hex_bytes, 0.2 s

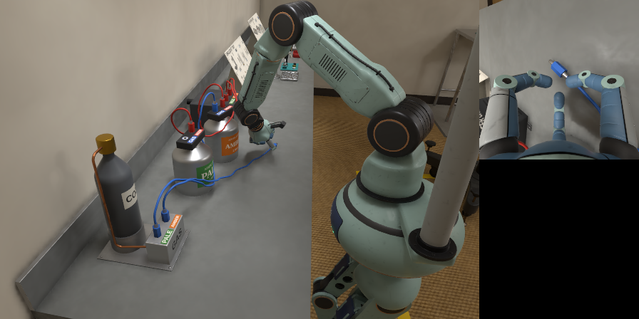R 123 654 1179, 38 76 53, -44 65 -62, 25, tips 0 -20 133, 18 10 133, -17 10 132. Base. Camera 1516, 0 53 85, 100 -1 0

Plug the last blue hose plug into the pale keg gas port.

8108238CE800800800E5D80084A7DE7A37CC7CB8537C87D1800800800
